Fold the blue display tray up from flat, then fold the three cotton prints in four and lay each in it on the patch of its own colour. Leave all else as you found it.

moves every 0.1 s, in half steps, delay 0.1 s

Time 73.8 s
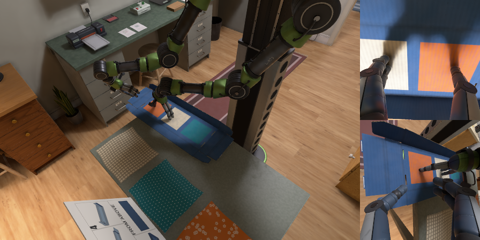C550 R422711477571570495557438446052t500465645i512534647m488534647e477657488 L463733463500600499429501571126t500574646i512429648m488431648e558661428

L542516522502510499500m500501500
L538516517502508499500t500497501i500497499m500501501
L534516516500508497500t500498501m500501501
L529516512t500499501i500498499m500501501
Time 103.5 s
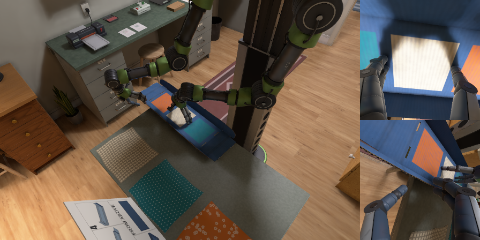C550 R430722472567574501572435474052t500465645i512534647m488534647e487662488 L488733453501600500433500574126t500575646i512427646m488427647e583670420

R474500528483526511500
R473500533486528514500 Lm500508503
R474502535487528516500 Li500511504
R473502536487528516500 Lt500491503
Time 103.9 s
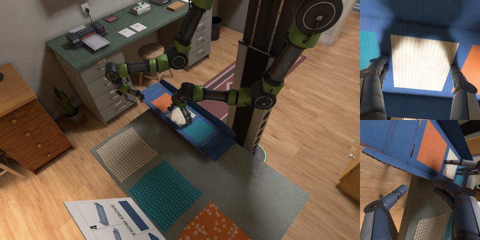C550 R425722476561578485572438468052t500465645i512534647m488534647e489663493 L488733453500600500433500574126t500574646i512427646m488426646e583670420

R474502535489528515500 L505530490m500508503
R479502528491522511500 Li500511504
hold
Lt500492503
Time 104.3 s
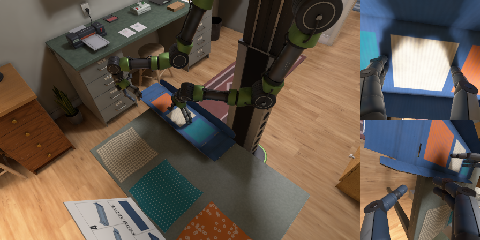C550 R422722481553580473571441463052t500465645i512534647m488534647e490664496 L488733453500600500433500574126t500574646i512427647m488426646e583670420

hold
hold
Li500510504
hold
hold
R497502497 Lt500493503m500507503
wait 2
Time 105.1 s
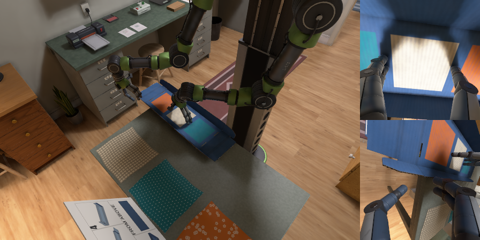C550 R421722481552581473571441462052t500465645i512534647m488534647e490664496 L488733453500600499433501574126t500575646i512427647m488427647e583670420

hold
Li500509503
hold
R499502498
R507510515500494500500 Lm500506502
R518520537500488500500 Lt500493502
R530524548500488500500 Li500508503
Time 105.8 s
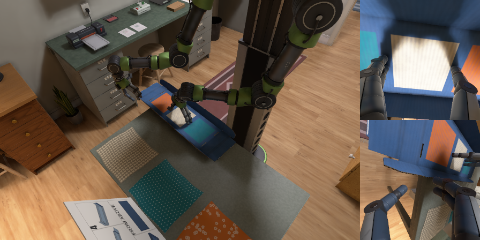C550 R422724483553581474572441464052t500465645i512534647m488534647e491665497 L488733453500600500433501574126t500575646i512427647m488427647e583670420

R536520545
R535508536501500502500
R533496527503506503500 Lm500506502
R532486522503512503500
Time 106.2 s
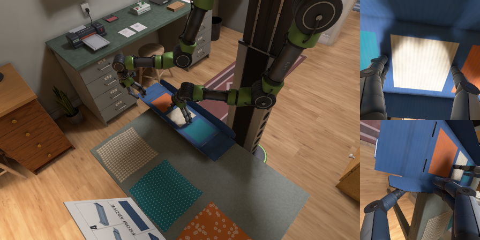C550 R428725491552581475573442465052t500465645i512534647m488534647e497667498 L488733453501600499433501574126t500574645i512427647m488426647e583670420

R534482518503514503500 Li500508502
R539480514503516503500t500500501 Lt500494503
R542482509503516503500t500500501
R544482502504518505500
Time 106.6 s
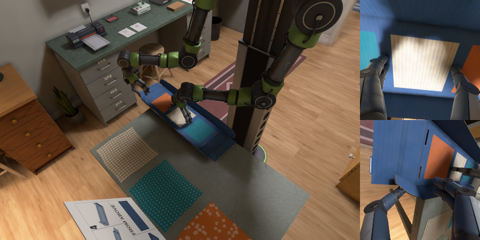C550 R433723493549583472572444459053t500464646i512534647m488534647e505669499 L488733453501600500433501574126t500575646i512427646m488427647e583670420

R546484495504518505500
R545486488503518503500 Li500507503m500505502
R545488482503516503500
R543490477503516503500
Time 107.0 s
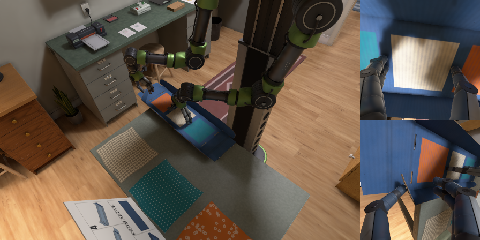C550 R441720492544584469569446451053t500464646i512534647m488534647e514671499 L488733453501600500433501574126t500575646i512427647m488427647e583670420

R542494472504516502500
R537496466504516502500 Li500507503
R531500463503516503500t500501499
R524502464503514503500 Lt500494502m500505502
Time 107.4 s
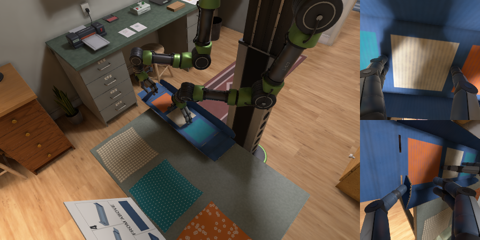C550 R447719487539586467565448444053t500464646i512534647m488534647e522671499 L488733453500600500433501574126t500575646i512427647m488426647e583670420

R518502469503512503500t500501499
R502502493500502500500t500501500
R483500520497492497500
R457502542495480494500 Li500506502
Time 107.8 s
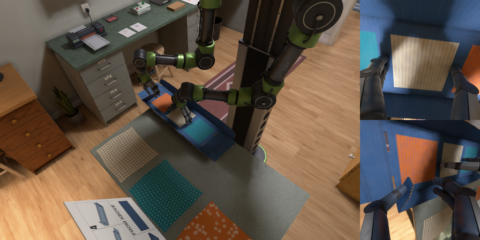C550 R448719485538586466563449442052t500465645i512534647m488534647e524672499 L488733453500600499433501574126t500575646i512427647m488426647e583670420

R438506550495472494500
R438506547496482493500
R453498540498496494500
R467492536497512497500 Lt500495502m500505502
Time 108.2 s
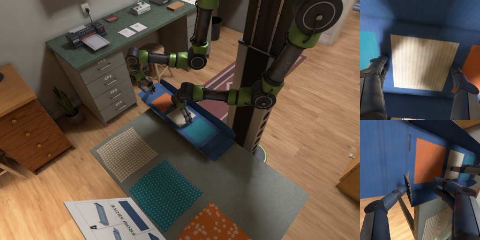C550 R439720493544584468567445450052t500465645i512534647m488534647e512670499 L488734453500600500433501574126t500574646i512426647m488426647e583670420

R478488532499518498500t500499500
R485486531499522498500
R490486532499522498500
R506488535499522498500
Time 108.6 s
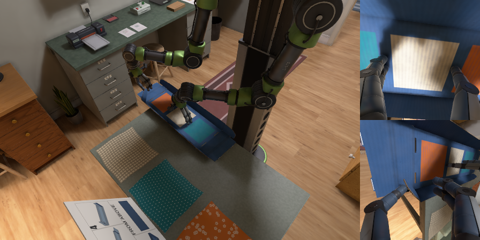C550 R437718498541583462561444444053t500464645i512534647m488534647e509670501 L488734453500600500433501574126t500575645i512426647m488426647e583670420

R521490537500520500500
R536494540502518499500
R545494541502518499500
R549494542500518497500
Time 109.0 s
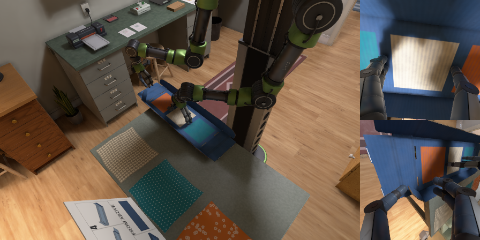C550 R442716506537582457553443437053t500464645i512534647m488534647e514671501 L488734453500600500433501574126t500575645i512426647m488426647e583670420

R548494544499520498500
R548494544499520498500
R546494542499520498500
R548494541499518498500
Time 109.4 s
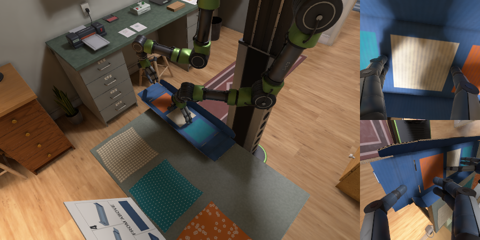C550 R449715512532582453547443433053t500464645i512534647m488534647e520671501 L488734453500600500433501574126t500575645i512426647m488426647e583670420

R549496539500518497500 Lt500496502
R550498537502518499500
R551502535500520497500 Li500505503
R553504534499520498500
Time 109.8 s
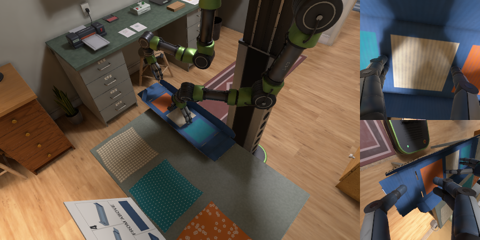C550 R457715518528582449539442428053t500464645i512534647m488534647e526672499 L488733453500600500433501574126t500575646i512427647m488426647e583670420

R554504533499520498500 Li500505502
R550510528499518498500 Lm500504502
R543518523499516498500
R533532514500512500500
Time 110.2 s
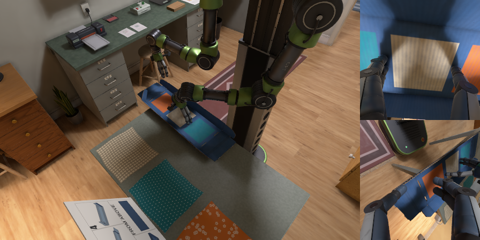C550 R465716524522581445531441425053t500464645i512534647m488534647e530671496 L488733453500600499433501574126t500575646i512426647m488426647e583670420

R522544505
R513540497 Lm500504501
R505526496502500499500
hold
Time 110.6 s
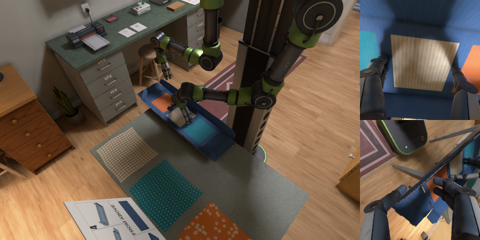C550 R468722524521581445528441425053t500464645i512534647m488534647e533671494 L488733453500600500433501574126t500575646i512426647m488426647e583670420

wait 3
Li500505501
hold
hold
R497500497
hold
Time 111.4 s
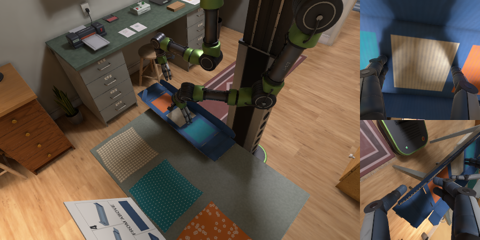C550 R468722524521581445528441424053t500464645i512534647m488534647e533671494 L488734453500600500433500574126t500575646i512426646m488426646e583670420

Li500505502m500504502
hold
Li500505503
R499500498
R496504495
R491516492
R484522485
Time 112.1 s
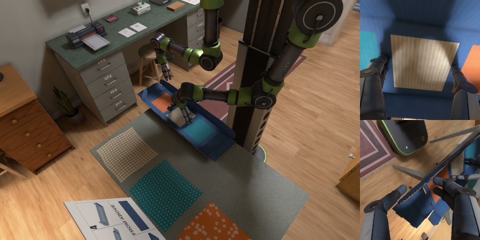C550 R468723524521581445528441424053t500464645i512534647m488534647e533671495 L488733453500600500433501574126t500575646i512426647m488426647e583670420

R476522478
R472514474
R470502473501498502500
R470490471501496502500
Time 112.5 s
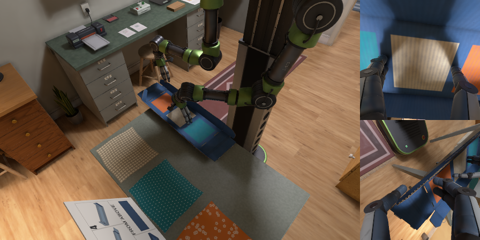C550 R464726521522581445528441424053t500464645i512534647m488534647e532671496 L488733453500600499433501574126t500575646i512426647m488426647e583670420

R471482469503494500500
R475480464503492500500
R479480460504492502500
R484480456503490503500t500501500
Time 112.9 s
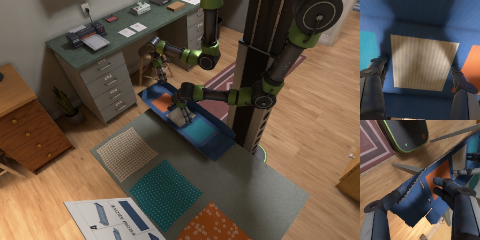C550 R460723517523582447531442425053t500464645i512534647m488534647e531671497 L488733453500600499433501574126t500575646i512426647m488426647e583670420

R490482454503492503500
R495484451501490502500 Li500504501
R504486449503490500500
R510488450503490500500
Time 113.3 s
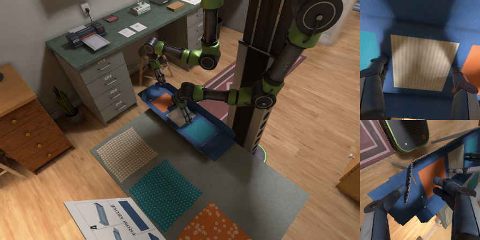C550 R459720510525583450536444425053t500464645i512534647m488534647e533671497 L488733453500600499433500574126t500575646i512426647m488426647e583670420

R517492452503488500500
R521494456501488502500
R526498460501488502500t500502500
R527500464501490502500 Lt500496501
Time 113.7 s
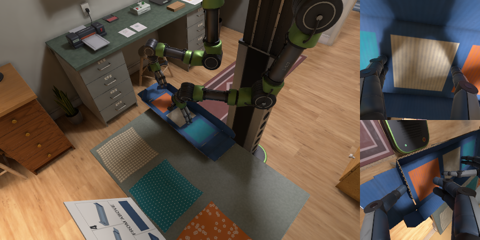C550 R461719503527584453541445427053t500464645i512534647m488534647e537671496 L488734453500600500433500574126t500575646i512426646m488426647e583670420

R528502468501490502500
R517502483501494502500
R494500505500502500500
R469500532499512498500
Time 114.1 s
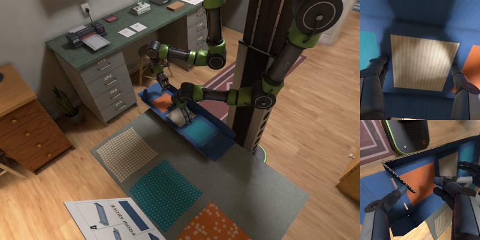C550 R465719499529585455545447428052t500465645i512534647m488534647e541670496 L488734453501600500433501574126t500575645i512426646m488426647e582670420

R456504556495518497500
R455508567493516495500t500500501 Li500504502
R455504564488504492500t500499500 Lt500495502
R456498556484492490500
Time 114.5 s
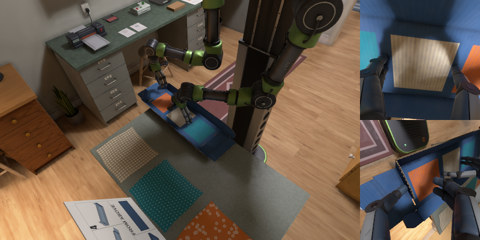C550 R459720507526583450538444427052t500465646i512534647m488534647e531671497 L488734453501600500433501574126t500575645i512426646m488426647e582670420

R454494547480484488500
R451494541478480487500 Lt500496503
R443498535477482485500
R435502529477482483500
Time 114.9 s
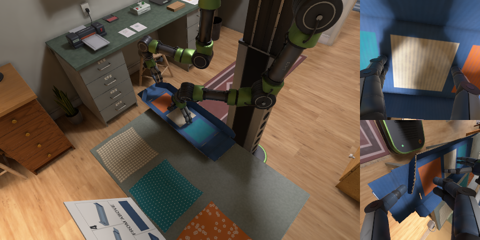C550 R452719515536574444540433437052t500465645i512534647m488534647e516671503 L488734453500600500433501574126t500575646i512426647m488426647e583670420

R431506524477484483500
R429512521477486483500
R431518517479488484500 Lt500496501
R435526513483488486500
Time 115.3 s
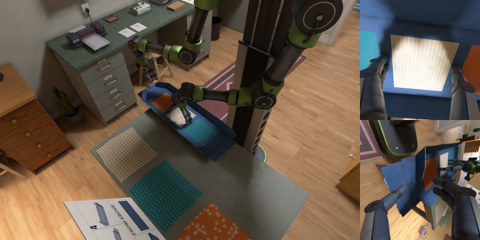C550 R442720519548562438537422450053t500465645i512534647m488534647e498666511 L488733453500600500433500574126t500575646i512426647m488426647e583670420

R438536508485490489500 Lt500496501
R449538504491492492500
R466528500493496495500 Lt500496501i500505502m500505502
hold
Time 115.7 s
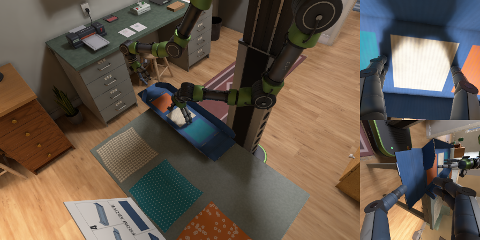C550 R433725521555553436534415459053t500465645i512534647m488534647e484659517 L488734453500600500433500574126t500575646i512426647m488426647e583670420

hold
hold
hold
R503520495 Lt500496502
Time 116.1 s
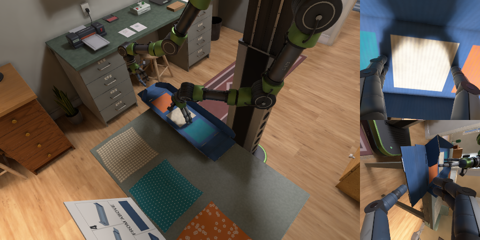C550 R431726521556552436534415460053t500465645i512534647m488534647e483659517 L488734453501600499433501574126t500575645i512426647m488426647e583670420

R508540488
R516548479
R522540471
R527524467 Lt500496502
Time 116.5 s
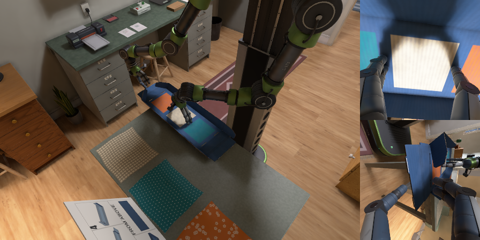C550 R433732519556552436534415460053t500465645i512534647m488534647e483659516 L488734453500600499433501574126t500575645i512426647m488426647e583670420

R527510467
R522494473
R516480479
R508468488501500502500
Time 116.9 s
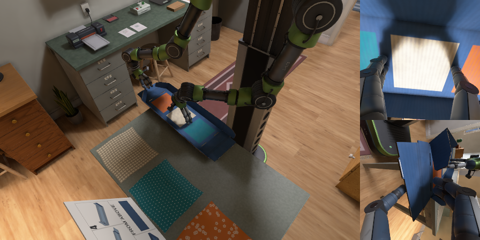C550 R437732514555553436534415460053t500465645i512534647m488534647e489663513 L488734453500600500433501574126t500575645i512426647m488426647e583670420

R504462492504500502500
R503458495505500503500
R505456493505500503500
R505454490505500503500
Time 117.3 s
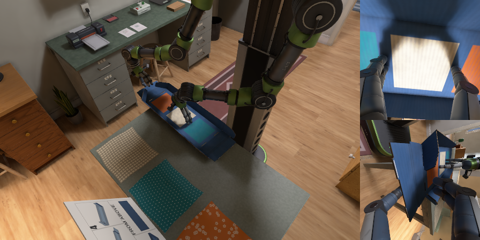C550 R438725513554556437536417457054t500464646i512534647m488534647e493665511 L488734453500600500433501574126t500575645i512426647m488426647e583670420

R508454488507500505500
R511452482508500506500
R514452480509498508500t500502500
R521452475511498509500t500503500
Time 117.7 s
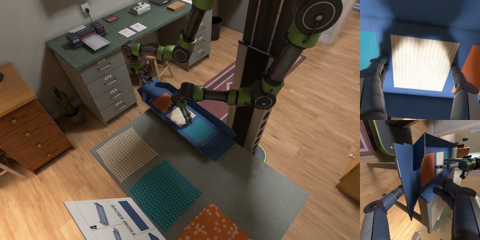C550 R439719511552560440539420454055t500462646i512534647m488534647e498667509 L488734453500600500433501574126t500575645i512426647m488426647e583670420

R524456472512500511500 Lm500505501
R525458468512500511500t500504500
R528462465512500511500t500504499
R530468464512500511500t500504499 Lm500505502
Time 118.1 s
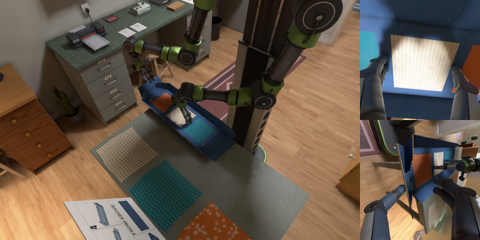C550 R443712507548567444544426449054t500463646i512534647m488534647e506669505 L488734453500600499433501574126t500575645i512426647m488426646e583670420

R530472461513500510500t500504499
R532478460513500510500
R530482461512500511500
R524488472t500503500
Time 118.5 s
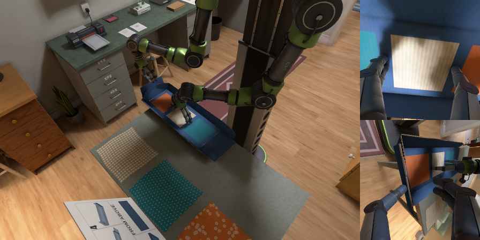C550 R448709502544574449548433444053t500465645i512534647m488534647e514671501 L488734453500600499433501574126t500575645i512426647m488426646e583670420

hold
hold
hold
Lm500505503
hold
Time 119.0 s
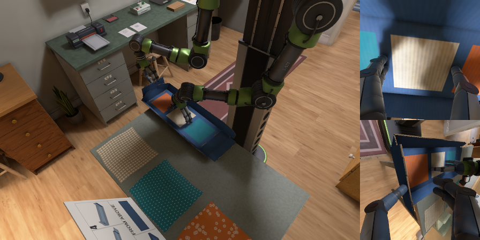C550 R450708500543576450549435443052t500465645i512534647m488534647e517671501 L488734453500600499433501574126t500575645i512426647m488426646e583670420

R505498490
R511496482500500497500 Lm500505502
R519494476
R522494471499500498500t500501500
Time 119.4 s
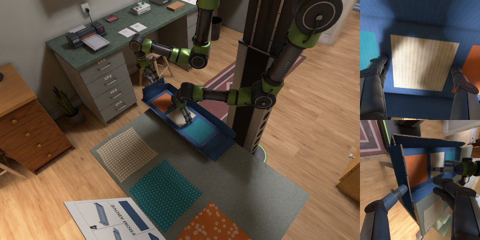C550 R451707498543575450549434443052t500465645i512534647m488534647e518671500 L488734453501600500433501574126t500575645i512426647m488426647e583670420

R524496469499500498500 Li500505502
R524498469
R521500475499500498500
hold
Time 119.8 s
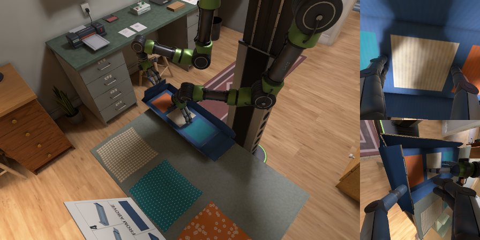C550 R455707494544575450549434443053t500464646i512534647m488534647e522671499 L488734453501600500433501574126t500575645i512426647m488426647e583670420

R500500497
R485500513
R472502529
R463506540 Lm500505501
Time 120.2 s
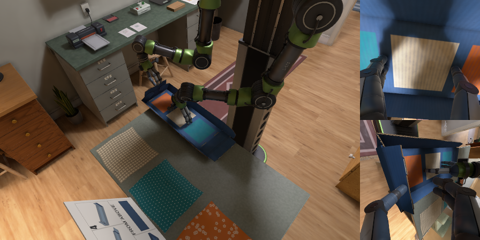C550 R454707495544575450549433443052t500465645i512534647m488534647e521671500 L488733453501600500433501574126t500575645i512426647m488426647e582670420

R457514545499500498500
R455520546495500494500
R455526546489500491500
R458530543488500489500 Lt500495502
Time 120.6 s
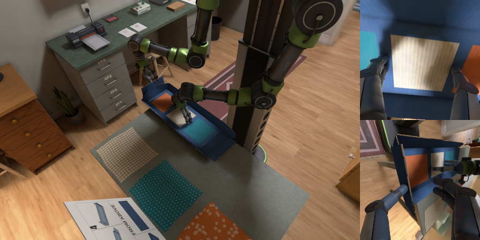C550 R447709503546572448547430445051t500466645i512534647m488534647e512670502 L488734453500600499433501574126t500575645i512426647m488426646e583670420

R464532538489500491500t500499500
R472532529492500494500
R475510526 Lm500505502
R472474529
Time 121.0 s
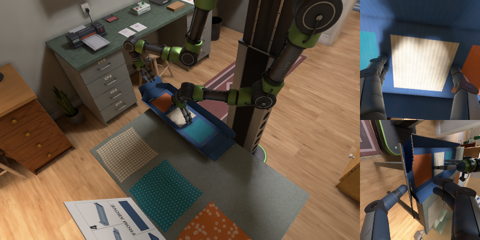C550 R442714509549566444543425450052t500465645i512534647m488534647e504669506 L488734453500600500433500574126t500575646i512426647m488426646e583670420

R472440529 Lt500496502
R480422520
R489430509 Lm500505503
R496454501
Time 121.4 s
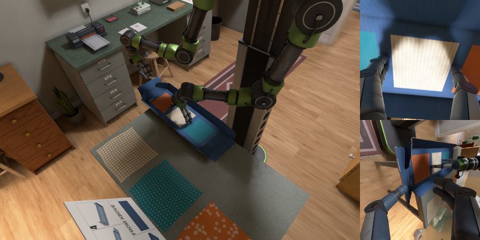C550 R439704513548567444544426449052t500465645i512534647m488534647e500667508 L488733453500600500433500574126t500575646i512426647m488426646e583670420

hold
hold
hold
hold
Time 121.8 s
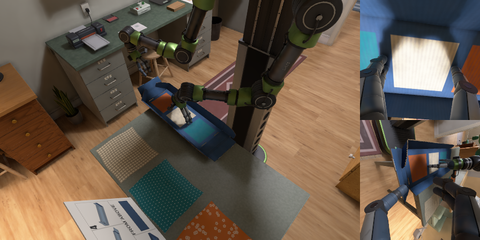C550 R438701513549567444544425450052t500465645i512534647m488534647e499667508 L488733453501600500433501574126t500575646i512426647m488426647e583670420

L505528490
L505522490
L505518490
L505514493i500505501m500504501
R500498497 L505514493m500504501
L505512493
Lm500503501
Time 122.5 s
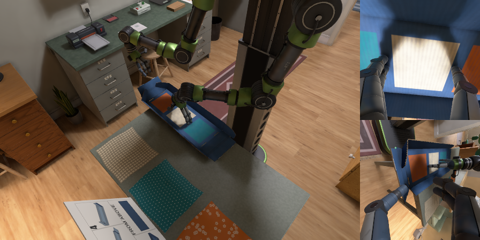C550 R438701513549567444543425449052t500465645i512534647m488534647e499667508 L488733452501600500433501574126t500576645i512428647m488427647e583670420

L505512490i500503501
L508512488
L513514481500496500500i500502501m500502500
L518514474t500494502i500501501m500501500
